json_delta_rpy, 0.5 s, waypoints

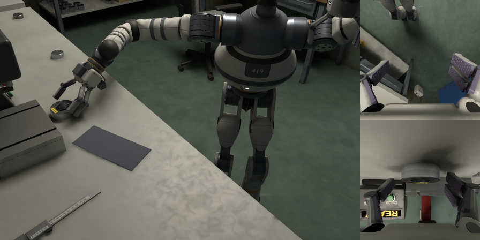R 393 -637 31, 63 -53 -57, 64 77 0, 104. L 259 180 234, 0 0 -100, 0 100 0, 120. Camera 1208 -150 642, -79 -10 -61, -13 99 1

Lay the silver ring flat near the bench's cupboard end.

{"right": {"position": {"x": -0.1, "y": 0.5, "z": 0.1}, "grip": 0.50}, "left": {"position": {"x": -0.1, "y": 0.0, "z": 0.0}}}
